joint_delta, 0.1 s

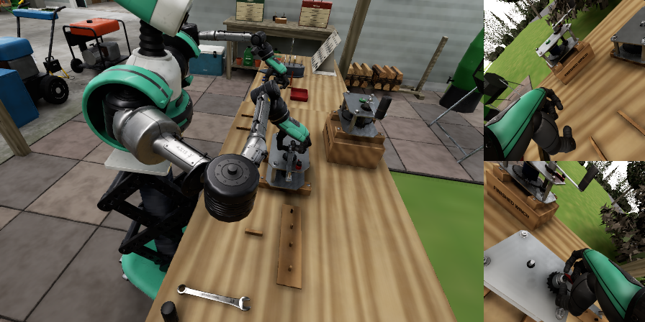R joints 86 42 -78 125 49 -95 82, 458 -71 992, 0 0 -100, 100 -8 0, 11, tips 16 29 106, 20 66 108, 6 44 75, -10 42 67, -21 41 60. L joints 77 97 -65 118 94 -57 1, 445 375 1023, 0 0 -100, -94 34 0, 21, tips 17 -22 107, 17 -72 108, 6 -44 74, -10 -40 66, -22 -39 59. Torso joints 259. Base. Camera 283 -702 1447, 2 78 -62, 100 1 5

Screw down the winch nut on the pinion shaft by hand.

R500500500500500500500496t488503500i510495500m500500500r500500499l500500500 L500500500500500500500499t500500500i500501500m500500500r500500500l500500499 B500500500
